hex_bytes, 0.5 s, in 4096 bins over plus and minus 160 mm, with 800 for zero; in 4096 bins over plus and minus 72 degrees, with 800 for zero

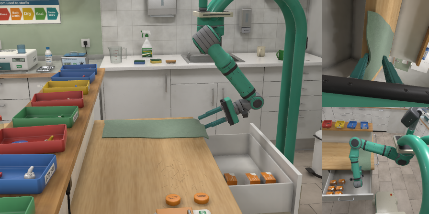R 197 599 1681, -92 38 -7, -38 -92 -3, 44. Camera 1507, 0 29 96, 100 1 0

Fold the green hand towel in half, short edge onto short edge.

8028007FA800800800D2D
